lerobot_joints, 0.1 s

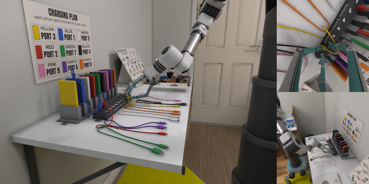R joints 37 57 -99 99 -23 -46 112, 531 -267 34, 71 0 -71, 71 0 71, 32, tips 0 -8 199, 23 15 200, -28 15 200. Torso joints 520. Base. Camera 214 562 286, 30 -92 -25, -95 -30 -2
{"j1.pos": 36.7, "j2.pos": 56.7, "j3.pos": -99.3, "j4.pos": 98.9, "j5.pos": -23.0, "j6.pos": -45.6, "j7.pos": 111.8, "grip.pos": 18, "thumb_x.pos": 0.0, "thumb_y.pos": -7.7, "thumb_z.pos": 198.7, "index_x.pos": 23.4, "index_y.pos": 15.4, "index_z.pos": 200.0, "middle_x.pos": -27.5, "middle_y.pos": 15.5, "middle_z.pos": 199.6, "t1.pos": 519.9, "forward.pos": 0.0, "left.pos": 0.0, "turn_left.pos": 0.0}

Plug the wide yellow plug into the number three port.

{"j1.pos": 36.7, "j2.pos": 56.6, "j3.pos": -99.1, "j4.pos": 98.7, "j5.pos": -23.2, "j6.pos": -45.7, "j7.pos": 111.9, "grip.pos": 16, "thumb_x.pos": 0.0, "thumb_y.pos": 1.6, "thumb_z.pos": 193.9, "index_x.pos": 23.3, "index_y.pos": 16.1, "index_z.pos": 200.8, "middle_x.pos": -27.4, "middle_y.pos": 15.5, "middle_z.pos": 199.7, "t1.pos": 519.9, "forward.pos": 0.0, "left.pos": 0.1, "turn_left.pos": 0.0}
